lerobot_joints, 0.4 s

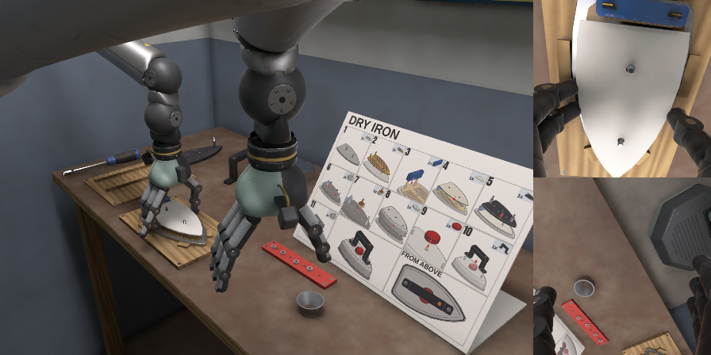R joints 123 61 -130 132 -72 4 1, 390 -304 188, 0 0 -100, -91 42 0, 126, tips 0 -75 145, 23 74 147, 0 74 147, -23 74 147. L joints 87 28 -113 102 -66 -9 -14, 475 125 41, 1 0 -100, 100 5 1, 83, tips 0 53 145, 23 -49 146, 0 -47 146, -23 -94 137. Torso joints 786. Base. Camera 61 -679 550, 59 69 -43, 76 -65 -1
{"right_j1.pos": 122.7, "right_j2.pos": 61.4, "right_j3.pos": -130.4, "right_j4.pos": 132.0, "right_j5.pos": -71.9, "right_j6.pos": 4.0, "right_j7.pos": 0.8, "right_grip.pos": 100, "right_thumb_x.pos": 0.0, "right_thumb_y.pos": -75.3, "right_thumb_z.pos": 145.1, "right_index_x.pos": 23.0, "right_index_y.pos": 73.7, "right_index_z.pos": 146.7, "right_middle_x.pos": 0.0, "right_middle_y.pos": 73.7, "right_middle_z.pos": 146.7, "right_ring_x.pos": -23.0, "right_ring_y.pos": 73.7, "right_ring_z.pos": 146.7, "left_j1.pos": 86.5, "left_j2.pos": 27.6, "left_j3.pos": -113.3, "left_j4.pos": 101.7, "left_j5.pos": -65.7, "left_j6.pos": -8.5, "left_j7.pos": -14.5, "left_grip.pos": 66, "left_thumb_x.pos": 0.0, "left_thumb_y.pos": 53.5, "left_thumb_z.pos": 144.7, "left_index_x.pos": 23.0, "left_index_y.pos": -48.7, "left_index_z.pos": 146.2, "left_middle_x.pos": 0.0, "left_middle_y.pos": -47.2, "left_middle_z.pos": 146.3, "left_ring_x.pos": -23.0, "left_ring_y.pos": -93.8, "left_ring_z.pos": 136.6, "t1.pos": 786.1, "forward.pos": 0.0, "left.pos": 0.0, "turn_left.pos": 0.0}

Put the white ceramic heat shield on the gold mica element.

{"right_j1.pos": 122.7, "right_j2.pos": 61.4, "right_j3.pos": -130.4, "right_j4.pos": 132.1, "right_j5.pos": -71.9, "right_j6.pos": 4.0, "right_j7.pos": 0.8, "right_grip.pos": 100, "right_thumb_x.pos": 0.0, "right_thumb_y.pos": -75.3, "right_thumb_z.pos": 145.1, "right_index_x.pos": 23.0, "right_index_y.pos": 73.6, "right_index_z.pos": 146.8, "right_middle_x.pos": 0.0, "right_middle_y.pos": 73.6, "right_middle_z.pos": 146.8, "right_ring_x.pos": -23.0, "right_ring_y.pos": 73.6, "right_ring_z.pos": 146.8, "left_j1.pos": 86.2, "left_j2.pos": 27.5, "left_j3.pos": -113.5, "left_j4.pos": 101.3, "left_j5.pos": -65.4, "left_j6.pos": -8.8, "left_j7.pos": -14.7, "left_grip.pos": 54, "left_thumb_x.pos": 0.0, "left_thumb_y.pos": 53.0, "left_thumb_z.pos": 144.7, "left_index_x.pos": 23.0, "left_index_y.pos": -47.7, "left_index_z.pos": 146.7, "left_middle_x.pos": 0.0, "left_middle_y.pos": -46.2, "left_middle_z.pos": 146.8, "left_ring_x.pos": -23.0, "left_ring_y.pos": -94.8, "left_ring_z.pos": 135.7, "t1.pos": 786.1, "forward.pos": 0.0, "left.pos": -0.1, "turn_left.pos": 0.0}
